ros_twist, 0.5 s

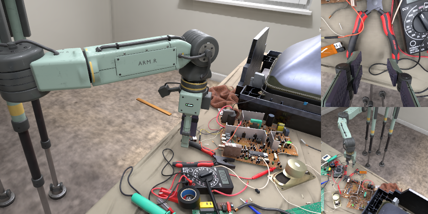R 410 654 75, 0 0 -100, 89 -46 0, 43. Camera 909 444 479, -83 22 -51, 22 97 5

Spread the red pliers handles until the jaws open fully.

twist: {linear: {x: -0.011, y: -0.023, z: 0.093}, angular: {x: 0.00, y: 0.00, z: 0.00}}
gripper: {position: 0.085}
